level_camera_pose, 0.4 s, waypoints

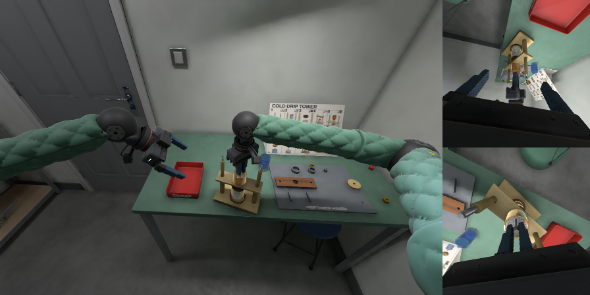R 77 493 452, 0 100 0, -82 0 -57, 12. L -127 386 400, 64 75 17, -9 -15 99, 109. Base. Camera 690, 0 64 77, 100 0 0
R519623363500600500418500443012 L468597350564575517491485599109 B500500500

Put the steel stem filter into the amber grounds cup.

R519623363500600500418500443023
